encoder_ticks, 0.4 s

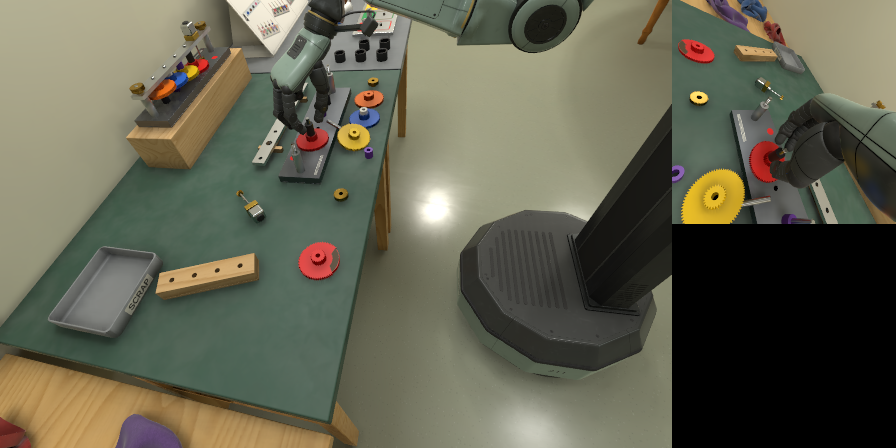R joints 1 23 87 26 -82 -42, 692 89 895, 3 0 -100, 72 69 2, 26, tips 19 33 148, 31 79 150, 8 79 149, -14 48 79. Torso joints 680. Base. Camera 450 665 1310, 24 -58 -78, -97 -20 -15
2062,2315,3040,2340,1118,1565,26,19,33,148,31,79,150,8,79,149,-14,48,79,680,0,0,2048

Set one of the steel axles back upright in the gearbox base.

2071,2336,3080,2352,1052,1566,28,19,33,148,31,79,150,8,80,149,-14,48,79,680,0,0,2048
